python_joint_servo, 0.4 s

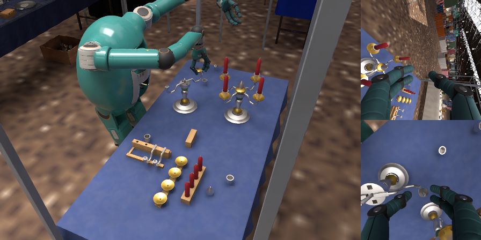R joints 100 2 -71 70 -96 86 -150, 386 203 964, 7 9 -99, 54 83 12, 36, tips 0 -27 146, 12 26 147, -12 26 147. L joints 78 87 -41 107 -84 46 -3, 558 234 1276, 75 -52 -42, 20 -43 88, 30, tips 0 24 145, 12 -23 147, -12 -23 146. Torso joints 487. Base. Camera 872 -1184 1883, -31 69 -66, 92 39 -2
right.servo_j([1.742, 0.042, -1.241, 1.224, -1.681, 1.495, -2.616])
right.gripper.move(0.036)
right.move_thumb(0.000, -0.027, 0.146)
right.move_index(0.012, 0.026, 0.147)
right.move_middle(-0.012, 0.026, 0.147)
left.servo_j([1.355, 1.518, -0.713, 1.860, -1.459, 0.808, -0.050])
left.gripper.move(0.030)
left.move_thumb(0.000, 0.024, 0.145)
left.move_index(0.012, -0.023, 0.147)
left.move_middle(-0.012, -0.023, 0.146)
torso.move(0.487)
base.move(0.000, 0.000, 0.000)

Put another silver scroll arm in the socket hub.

right.servo_j([1.786, 0.067, -1.204, 1.242, -1.642, 1.538, -2.602])
right.gripper.move(0.037)
right.move_thumb(0.000, -0.027, 0.145)
left.move_index(0.012, -0.023, 0.146)
